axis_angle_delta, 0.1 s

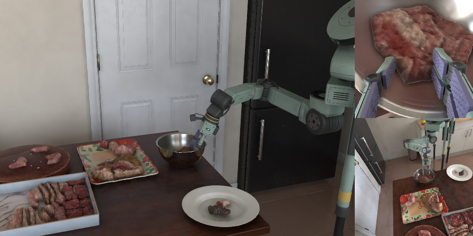R 713 184 75, 39 17 -91, 40 -92 0, 52. Camera 78 1705 814, 40 -85 -34, -90 -43 1

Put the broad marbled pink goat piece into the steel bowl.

position: 0.1 -0.1 1.5; rotation: 0.07 -0.89 -0.45 0.2
